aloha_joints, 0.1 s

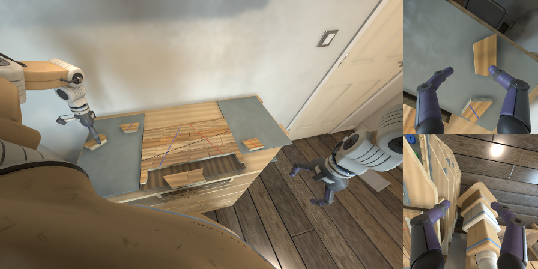R joints 102 27 -113 105 -70 6 -59, 375 -215 127, 0 1 -100, -71 -71 0, 79, tips 0 -48 146, 0 47 147. L joints 103 73 -137 57 -73 16 -34, 225 683 82, -20 5 -98, 33 95 -2, 68, tips 0 43 146, 0 -42 146. Torso joints 600. Base. Camera 84 36 604, 57 27 -78, 43 -90 0
[1.800, 1.270, -2.387, 0.999, -1.270, 0.272, -0.598, 0.54, 0.000, 0.043, 0.146, 0.000, -0.042, 0.146, 1.782, 0.479, -1.976, 1.833, -1.217, 0.099, -1.023, 0.63, 0.000, -0.048, 0.146, 0.000, 0.047, 0.147, 0.600, 0.000, 0.000, 0.000]

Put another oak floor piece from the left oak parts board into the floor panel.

[1.638, 1.214, -2.330, 0.737, -1.251, 0.384, -0.716, 0.54, 0.000, 0.043, 0.146, 0.000, -0.042, 0.146, 1.781, 0.479, -1.977, 1.832, -1.216, 0.098, -1.024, 0.62, 0.000, -0.048, 0.146, 0.000, 0.047, 0.147, 0.600, 0.000, 0.000, 0.000]
